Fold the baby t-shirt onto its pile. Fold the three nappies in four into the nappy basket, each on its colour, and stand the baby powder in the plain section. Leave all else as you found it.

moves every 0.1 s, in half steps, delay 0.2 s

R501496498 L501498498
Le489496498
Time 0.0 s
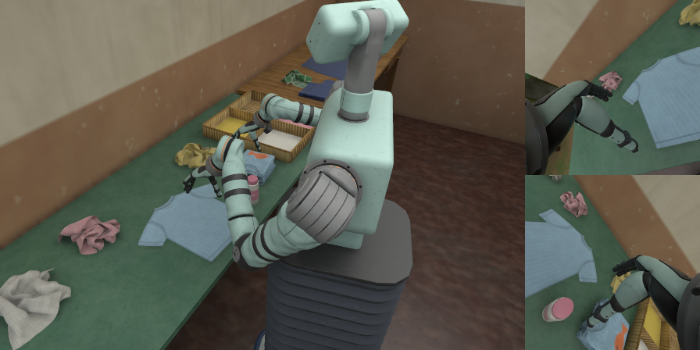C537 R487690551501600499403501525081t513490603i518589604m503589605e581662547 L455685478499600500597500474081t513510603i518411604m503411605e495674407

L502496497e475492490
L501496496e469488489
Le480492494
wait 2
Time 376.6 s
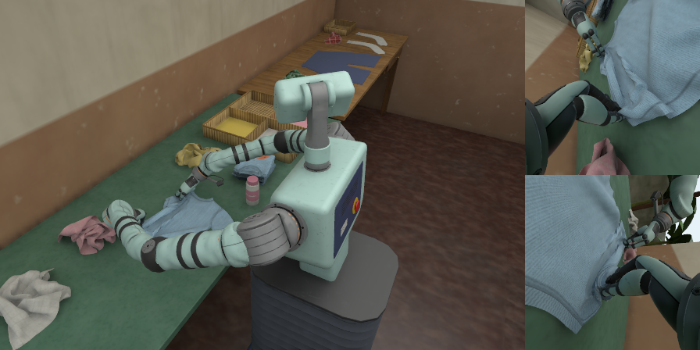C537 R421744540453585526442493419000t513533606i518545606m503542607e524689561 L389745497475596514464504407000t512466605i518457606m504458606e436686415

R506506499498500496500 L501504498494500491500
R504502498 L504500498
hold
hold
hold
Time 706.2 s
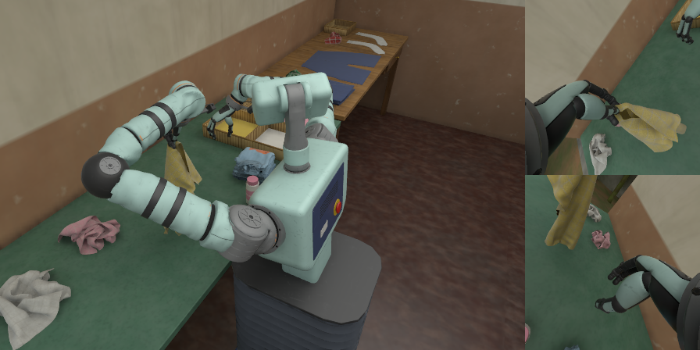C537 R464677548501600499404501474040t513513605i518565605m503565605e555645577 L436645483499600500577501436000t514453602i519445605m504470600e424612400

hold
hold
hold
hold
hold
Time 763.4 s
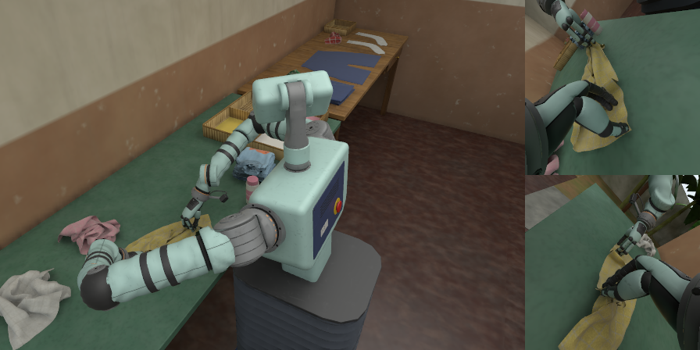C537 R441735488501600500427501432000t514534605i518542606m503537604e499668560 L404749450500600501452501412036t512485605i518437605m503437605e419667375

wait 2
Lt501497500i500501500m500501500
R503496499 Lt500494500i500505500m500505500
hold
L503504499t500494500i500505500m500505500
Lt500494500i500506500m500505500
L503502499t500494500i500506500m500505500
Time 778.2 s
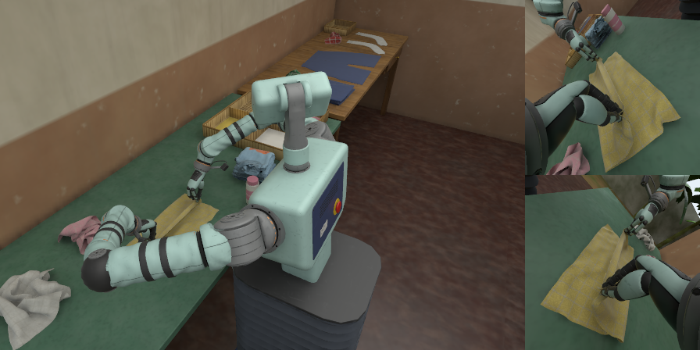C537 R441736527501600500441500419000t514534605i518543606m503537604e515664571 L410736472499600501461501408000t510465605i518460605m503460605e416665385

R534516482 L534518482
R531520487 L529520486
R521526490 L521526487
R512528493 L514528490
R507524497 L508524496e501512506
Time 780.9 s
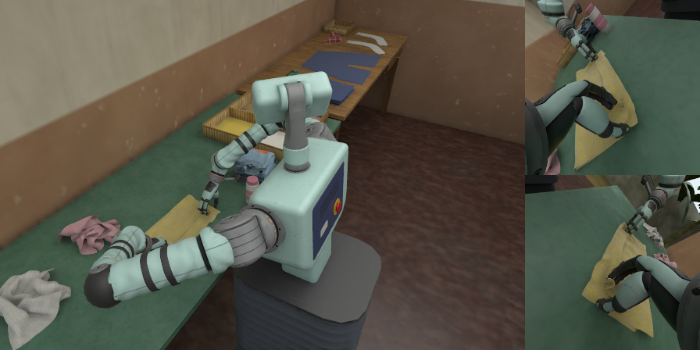C537 R452748526500600501440501420040t513513605i518566605m504566605e523669573 L418747463499600501461500408040t513487605i518434606m504435605e418670378

R500452500t501511498i500494499m500497499 L502458497t500486498i500509499m500505499
R497450498498498499500t500502500i500499500m500499500 L504454498t501482497i499511498m500506499
R489458498t500507499i500495500m500497500 L509462501501502498500t500504500i500498500m500499500
R481468496500496500500t499495501i500501501m500500501 L513472506
R468474490 L516480516500502500500t499512502m500497501
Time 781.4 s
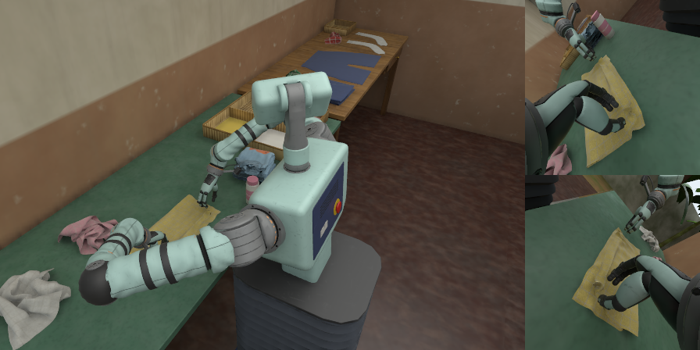C537 R451738526501600500441500419030t513520604i518562605m504563605e523663574 L418738463500600500461500408018t513473603i517444604m504440605e418665376

R454476486500496500500 L522482525
R445478482500496500500 L526484530500502500500
R442482482500496500500i500501500 L528488534500504500500
R442486482500496500500 L530490538e492496540
R444488483502496501500 L533492537500502500500e493496542
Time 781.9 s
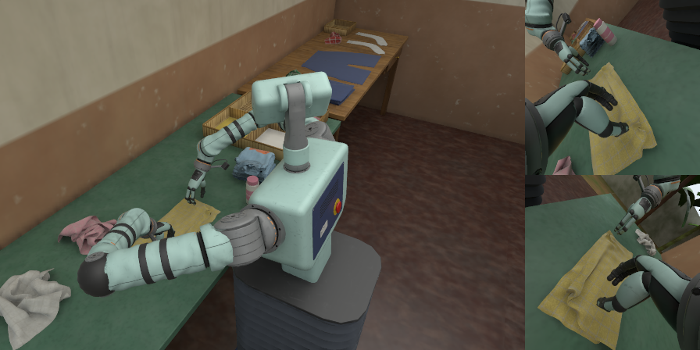C537 R439732523501600500444501417034t512516605i518563605m504563606e515662571 L423734469500600500459500409035t513485605i518437605m504437605e416663380

R448492481501496503500 L532496534500502500500e496502538
R453498480501496503500 L530498530e496506534
R455502481502496501500 L527500531500502500500e496508534
R453506480 L526502532500504500500e498510538
R453510477500498500500 L525504531e500510536
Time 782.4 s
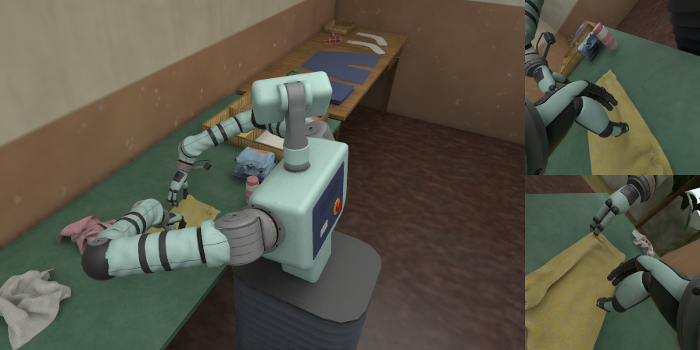C537 R424731518501600500447501415035t512515605i518563605m504563606e501665563 L431733479500600500458500409035t513485605i518437605m504437605e414662390

R454512476499498502500 L525506531502502501500e502510536
R456516475501496503500 L527510531
R461518476 L527512531500502500500
R470518480502498501500 L522512525
R480512486 L516508518
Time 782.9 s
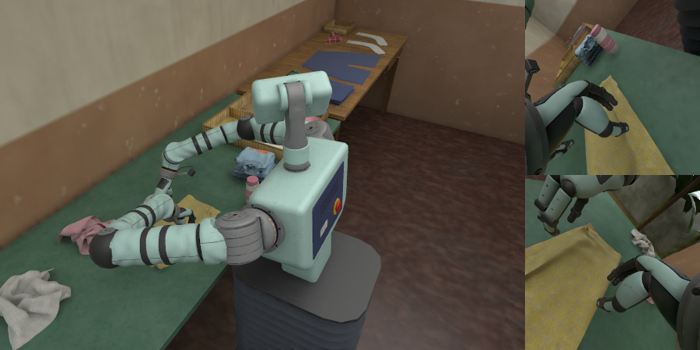C537 R411735512501600500450500413035t512515605i518563605m504563606e490670551 L438736488500600500455500411035t513485605i518437605m504437605e414664400

R490506493 L510502510
hold
hold
hold
hold
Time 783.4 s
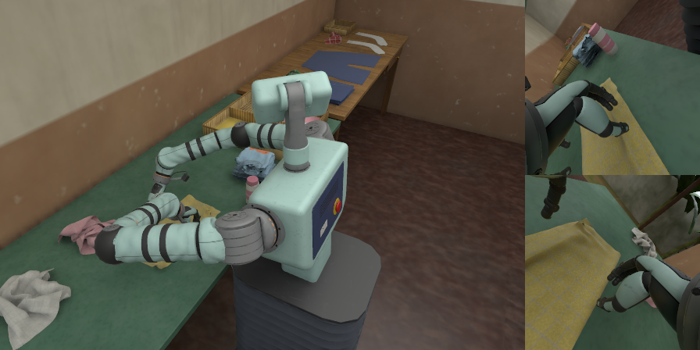C537 R407738510501600500451501413035t512515605i518563605m504563606e485673544 L440738491500600500455500411035t513485605i518437605m504437605e415667405

R503504499 L503504499502502501500
R503510499500498500500 L503512499
R502518497 L503518499
R502522497499498502500 L503522502500502500500
R505524496501496503500 L503526502
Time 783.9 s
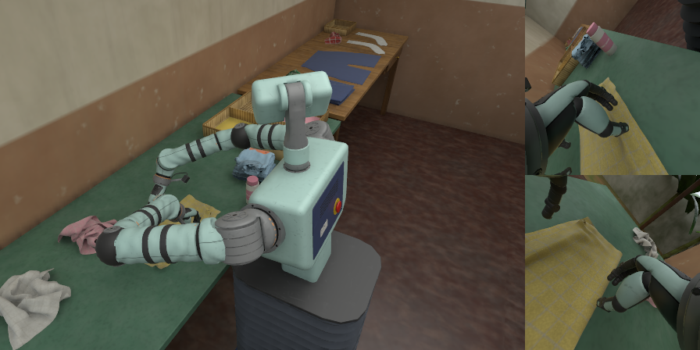C537 R407740510501600500452501413035t512515605i518563605m504563606e485674544 L440740492500600501454501411035t513485605i518437605m504437605e415668405

R505524496 L504524501
R504518498500498500500 L503518499502502501500
R504512498 L503512499
hold
hold
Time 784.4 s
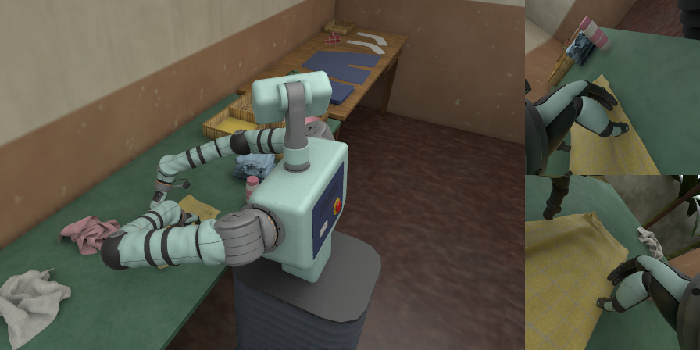C537 R407747509501600500454500411035t512515605i518563605m504563606e484679540 L441747492500600501453501412035t513485605i518437605m504437605e417673406

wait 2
L503498499
R503500499 L503500499
R503502499 L501502498
R504502498 L501502498
R504502498 L503502499
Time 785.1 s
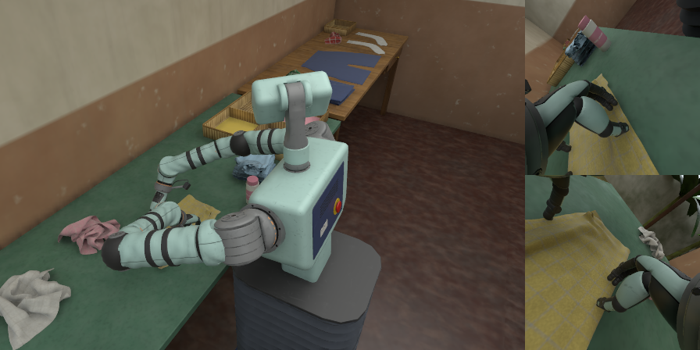C537 R407748509501600500454500411035t512515605i518563605m504563606e484679539 L441747492500600501453501412035t513485605i518437605m504437605e417674406

R503502499 L503502499
R503500499 L503502499
R503500499 L503502499
R503502499 L503504499
R503504499t501500500 Lm500499500
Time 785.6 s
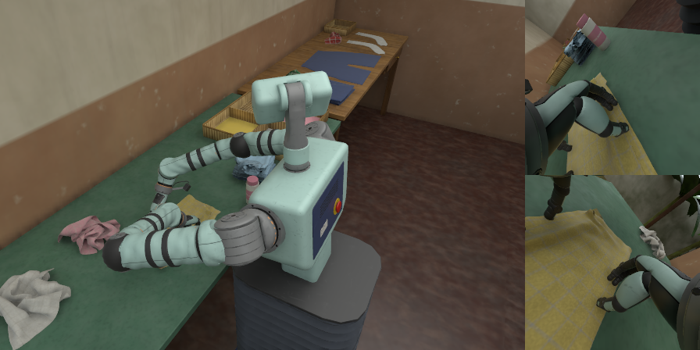C537 R407749509501600500454500411035t512515605i518563605m504563605e484680539 L441749492500600501453501412035t513485605i518437605m504437605e417675406

hold
hold
Rt501505500i500495500m500495500 L501504498t500494500i500504501m500504501
R503502499
Ri500495500m500495500 Li500504500m500505500
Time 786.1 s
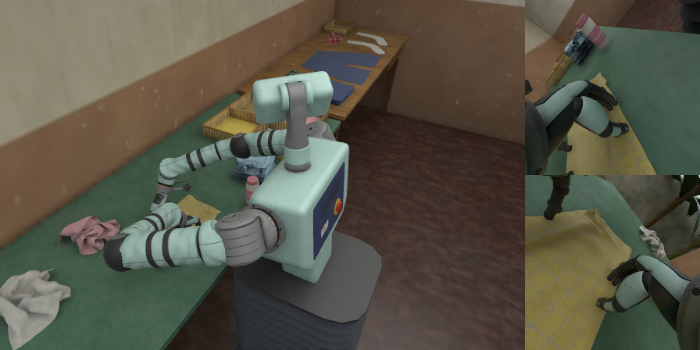C537 R407749509500600500454500411035t512515605i518563605m504563605e484681538 L441749492500600501453501412035t512485605i518437605m504437605e418675406

Rt500505500i500495500m500495500 L501502498t501495500i500506500m500505500
Rt500505500i500495500m500495500 Lt501495500i500507500m500505500
Rt500505500i500494500m500495500 Lt501495500m500505500
Rt500506500i500494500m500495500 Lt500495500i500506500m500505500
Rt500506500i500494500m500495500 L501504498t500495500i500507500m500505500
